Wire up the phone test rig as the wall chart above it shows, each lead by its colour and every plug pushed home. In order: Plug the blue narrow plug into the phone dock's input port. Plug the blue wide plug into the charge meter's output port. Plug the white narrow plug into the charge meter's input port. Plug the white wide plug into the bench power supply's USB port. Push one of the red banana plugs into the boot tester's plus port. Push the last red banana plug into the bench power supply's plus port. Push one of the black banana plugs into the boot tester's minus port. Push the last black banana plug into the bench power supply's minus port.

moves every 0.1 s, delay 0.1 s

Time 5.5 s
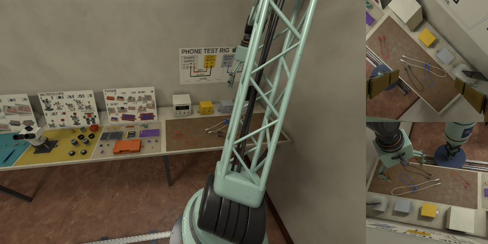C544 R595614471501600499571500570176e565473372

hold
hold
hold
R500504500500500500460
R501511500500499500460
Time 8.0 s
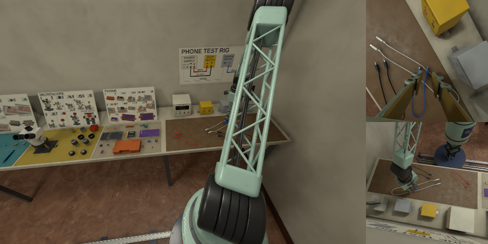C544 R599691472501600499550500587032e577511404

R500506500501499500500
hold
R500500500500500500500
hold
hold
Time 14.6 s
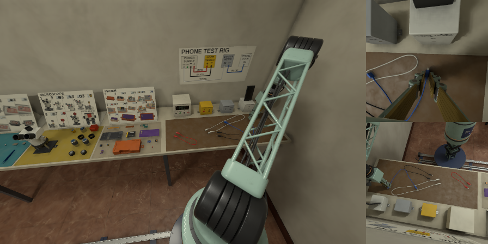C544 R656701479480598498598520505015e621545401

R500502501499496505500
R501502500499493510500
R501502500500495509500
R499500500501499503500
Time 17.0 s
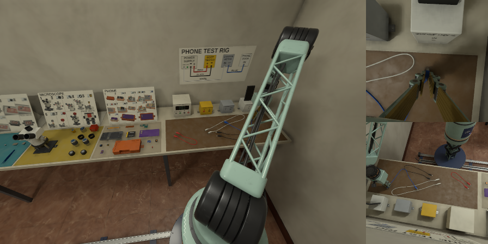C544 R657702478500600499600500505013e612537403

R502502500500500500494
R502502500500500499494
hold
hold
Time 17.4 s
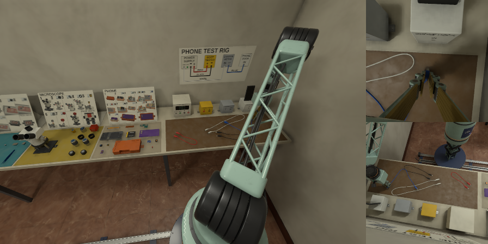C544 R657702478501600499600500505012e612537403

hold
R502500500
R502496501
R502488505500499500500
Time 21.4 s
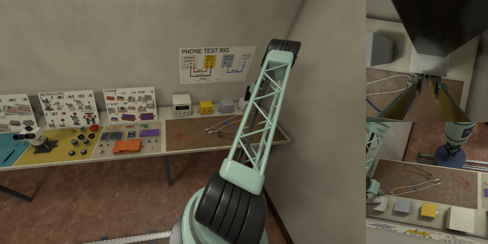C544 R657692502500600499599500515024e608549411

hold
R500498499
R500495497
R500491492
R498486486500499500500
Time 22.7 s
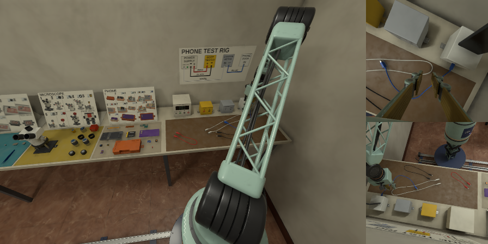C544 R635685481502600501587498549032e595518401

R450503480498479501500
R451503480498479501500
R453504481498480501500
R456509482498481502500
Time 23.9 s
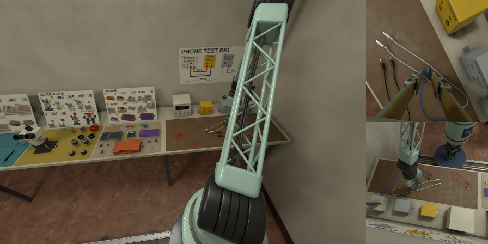C544 R596693463502600500546499589032e576509403

hold
R500504501500502501485
R501508501500504500500
R501513501500504500500
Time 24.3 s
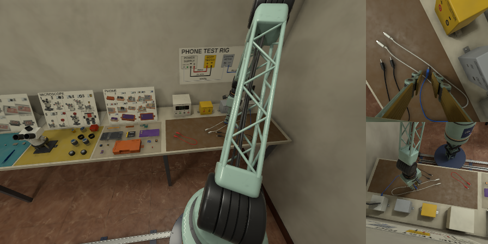C544 R596694463501600500547500588032e577509403

R501514500500503500500
R501512500
R500509500
hold
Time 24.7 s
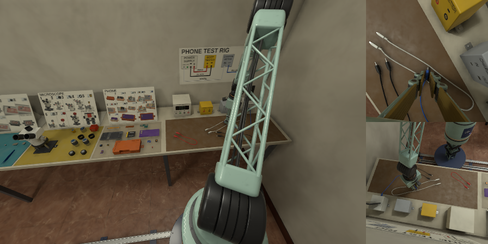C544 R596699463501600499551500586017e578513405

R500501501
hold
hold
R500500500500500500490
hold
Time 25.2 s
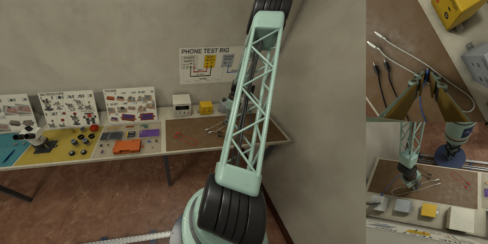C544 R596700463501600499551500586017e578514406

hold
hold
hold
R502497499500501500500
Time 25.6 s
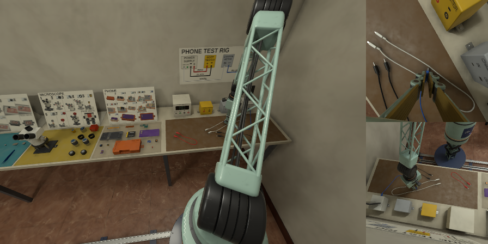C544 R596700463501600499551500586008e578514406

R505493498500503500500
R512491493500509500500
R519493489500517500500
R523497485500523500500
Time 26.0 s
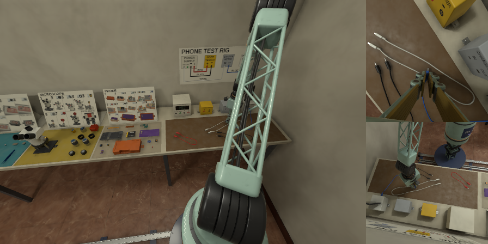C544 R600698462502600499559500581008e579512404

R524500485500525500500
R520504487500521500500
R516507490500514500500
R510508494499507500500
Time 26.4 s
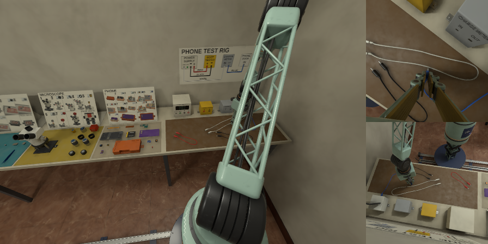C544 R610699456500600500583500556008e588512401

R506507497499502499511
R502504499500500499500
hold
hold
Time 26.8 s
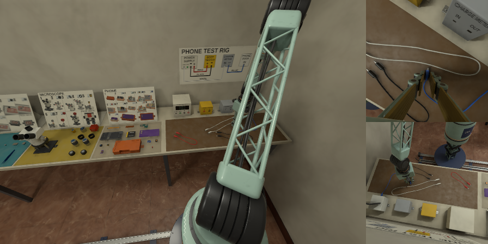C544 R612701455501600499584500555019e589513401

R500499500
R500493500
R500486500500500500513
R500483499
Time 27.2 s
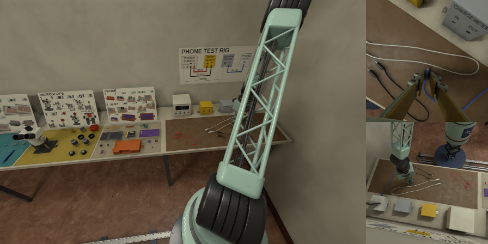C544 R612698455501600499584499555019e589512400

R500486499
R500492500
hold
hold
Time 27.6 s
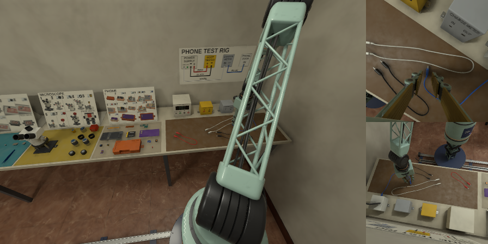C544 R612694455501600500584499555032e588508398

hold
hold
hold
R512502507499500502486
R522505513498500503500
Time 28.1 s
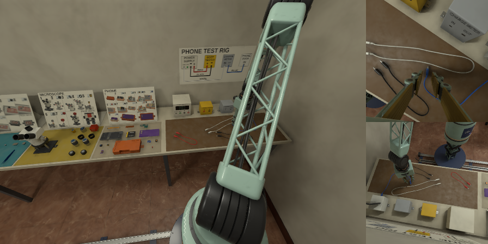C544 R613694456501600499584500555032e589509399

R520508512497500504500
R509508506498500504500
R503509502498500504500
R501511500498500504500
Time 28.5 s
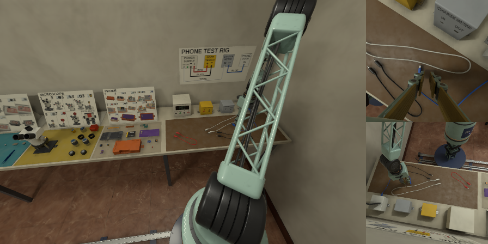C544 R618697459495600495583507555018e594515400

R495509498498500504500
R490504494498500505500
R489501494496499508500
R490502494493498511500
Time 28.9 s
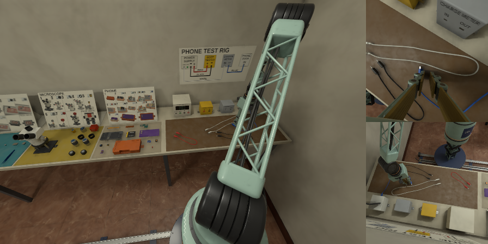C544 R616699458488599491583515554018e597520402

R487503495493495511500
R484501493495493508500
R486500494498493504500
R491501496500494501500
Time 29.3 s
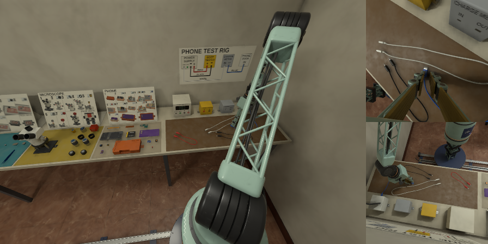C544 R610700455478596481576529559018e599526405

R495502497504497495500
R497502498507499491500
R498501498506500493500
R500502500502500497500
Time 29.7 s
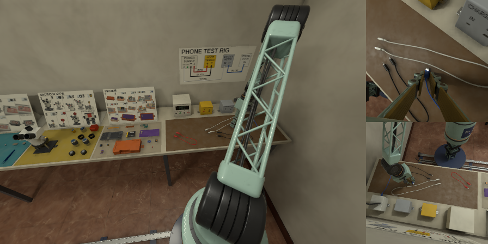C544 R608700454485598487575520563019e595521404

hold
hold
hold
R501502500497497504500
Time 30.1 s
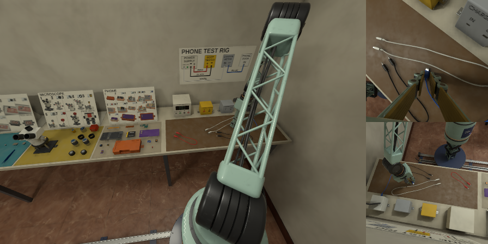C544 R608700454486598487575519563019e594519403

R501501500494494507500
R500501500495495506500
R498500499499498502500
R498501499503500496500
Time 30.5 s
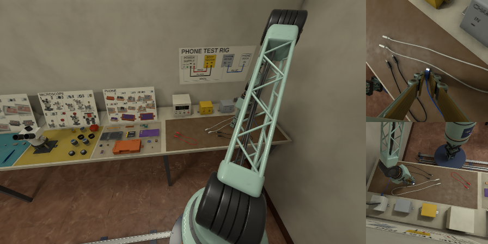C544 R608700454481596480569528566018e596524405

R499502499506500493500
R499501500505500494500
hold
hold
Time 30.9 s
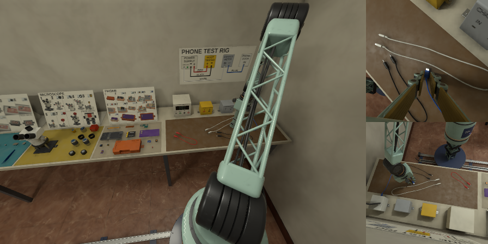C544 R607700453487598486571519568019e593519404

hold
hold
hold
hold
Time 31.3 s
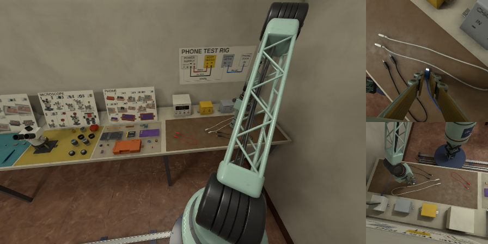C544 R607700453487598486571519568019e593519404

hold
R500502500501500499500
R500503499504500496500
R499503499508500492496
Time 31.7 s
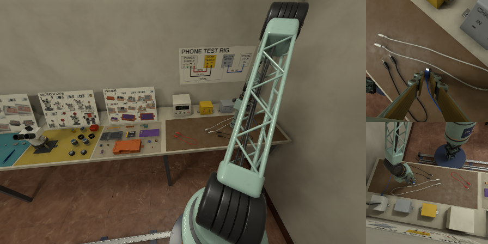C544 R607700453489599488571516568020e592518403

R499503499509500490500
R500503500508500490500
R502503502
hold
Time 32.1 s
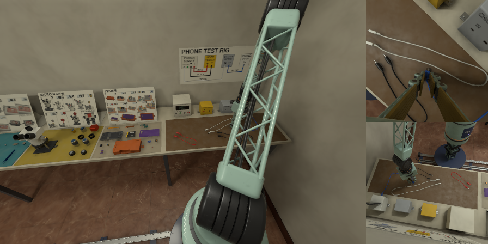C544 R607701452500600499572501569015e587512401

R500501500500500499500
hold
hold
hold
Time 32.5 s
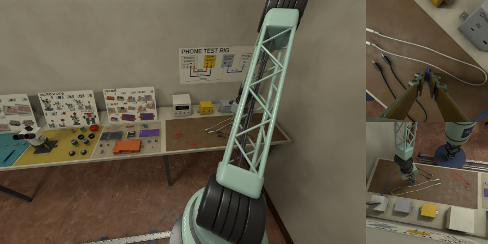C544 R607702453501600499573500569015e587512401

hold
hold
R500497500
R500493500500500500517
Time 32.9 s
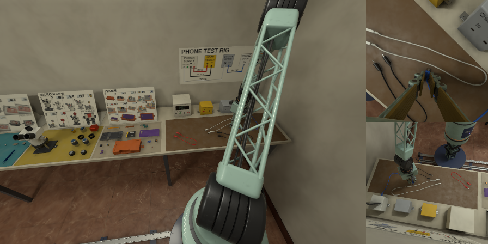C544 R607701453501600499573500569015e587512401

R500489501
R500487501
R500487500
R500488500
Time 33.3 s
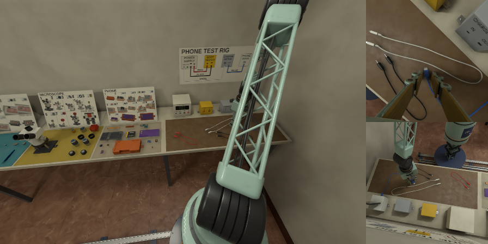C544 R607697453501600499573499569032e586509400

R500493500
hold
hold
hold
R500503500500492500495
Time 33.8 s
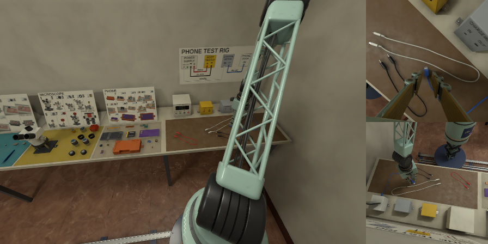C544 R607694453501600499573500569032e585507398

R500507500500484500500
R500513499500482500500
R501515499500484500500
R500514500500490500500
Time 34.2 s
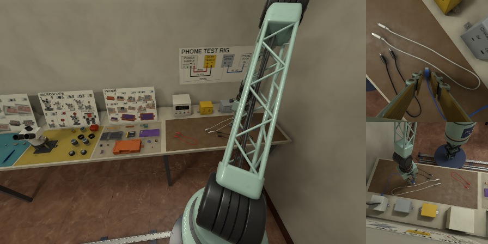C544 R607697453501600499559500581027e586509399

R500509501
R499505500
hold
hold
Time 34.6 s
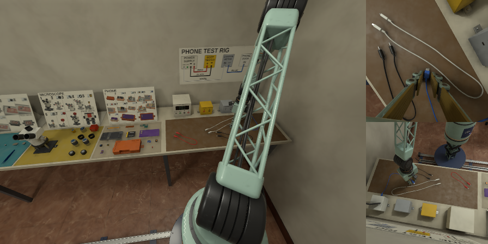C544 R607701453501600499552500586027e586512401

hold
R500500500500500500490
R500500500500500500490
R500500500500500500490
R500500500500500500476
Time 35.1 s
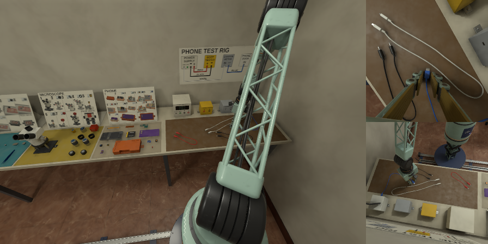C544 R607701452501600499552500586019e586512401

hold
hold
hold
hold
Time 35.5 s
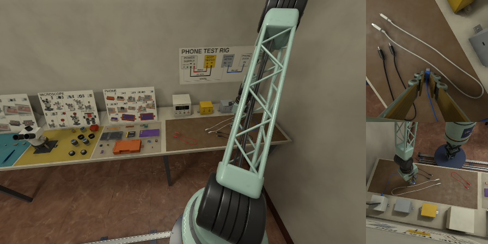C544 R607701452501600499552500586016e586512401

hold
R500497501500501500500
R501492502
R501485505500504500500
R502480508500508501500
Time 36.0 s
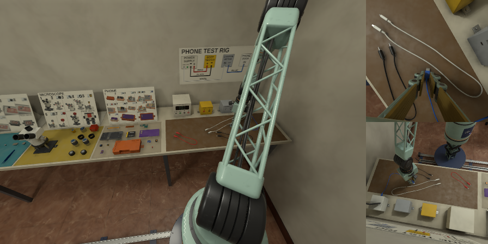C544 R607700453502600500552500585016e586511401

R504476516500515501500
R507475524501522501500
R508482532501529501500
R510490538501533501500
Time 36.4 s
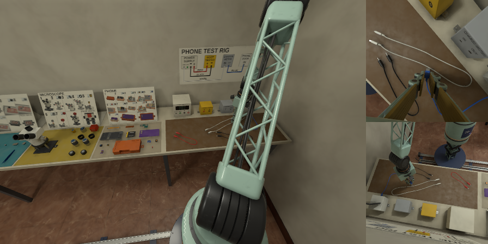C544 R609690459501600500569500572016e585507398

R511499541502534501500
R511504541502532500500
R508506538503525499500
R505508533503518499500
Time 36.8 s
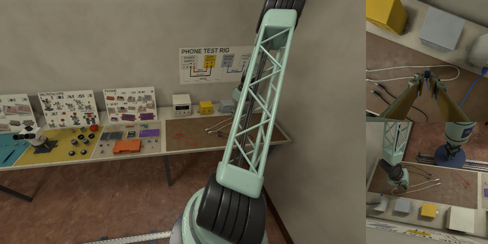C544 R613688476499600500595501531016e586514403

R502508526503510499500
R499507520
R498505513
R499504508
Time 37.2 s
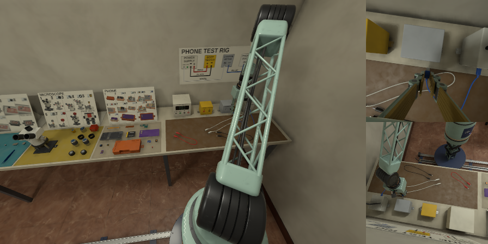C544 R614691488500600501599500514016e585521408

R500502504
hold
R500500500
hold
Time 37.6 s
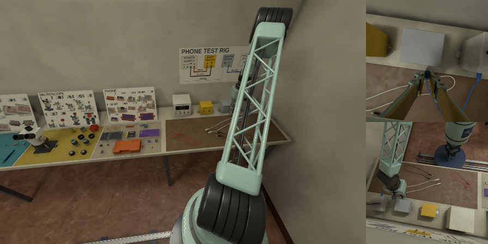C544 R613692490500600502599500515016e585523409

R500500501
R499500502
R499500504
R499501505
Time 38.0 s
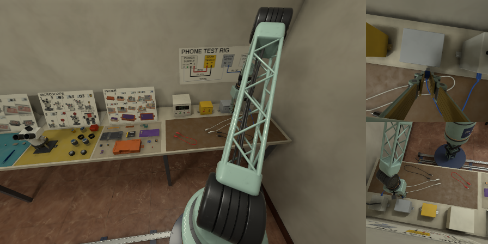C544 R613692491500600503599500515016e585523409

R500500505
R500500505
R500500505
R500500505
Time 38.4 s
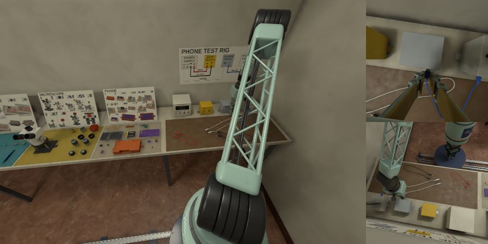C544 R613692493500600502599500515016e584524410

R500500505
R499501505
R499501506
R500501507
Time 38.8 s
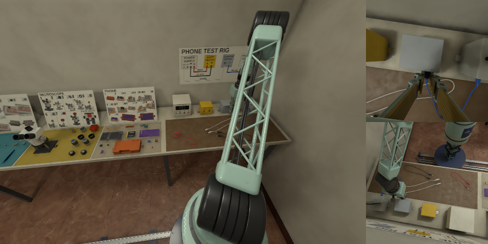C544 R613692494500600502599500515016e584525411

R500501508
R500501509
R500501508
R500501500501500500500
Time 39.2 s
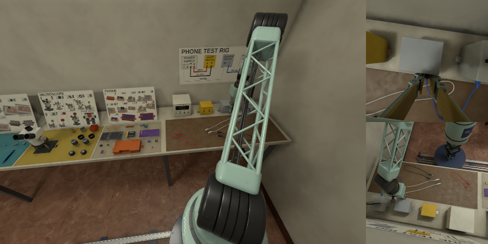C544 R613692496500600501599500515016e584527412

hold
hold
R500500501
hold
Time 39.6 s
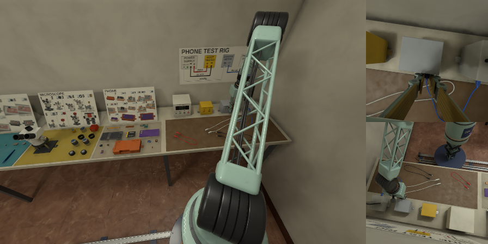C544 R613692496500600502599500514016e584527411

hold
R500500500500500500500
hold
hold
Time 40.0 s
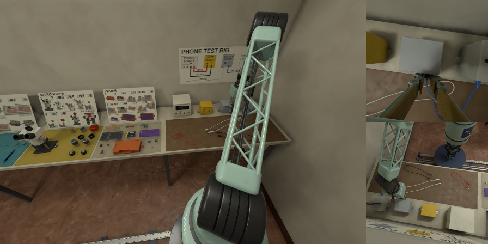C544 R613692496500600501599500514016e584527412

hold
R500500500500500500514
R500500500499500500512
hold
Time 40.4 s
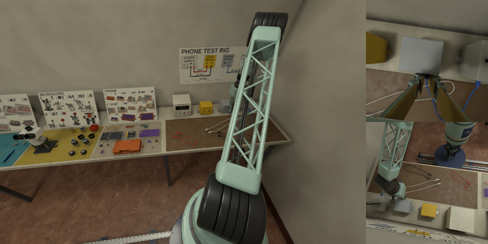C544 R613692496500600501599500514016e584527411

hold
hold
R501497498501500500500
R501494496502500500500
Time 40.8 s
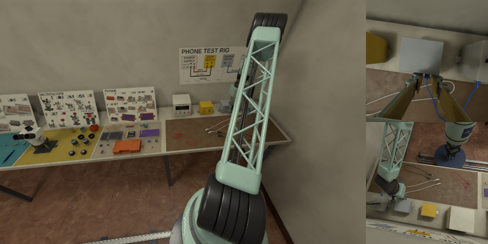C544 R613692496500600501599500514028e584527412

R500489490502498500500
R497486485500495500504
R490484477499488500500
R483486471499480500500
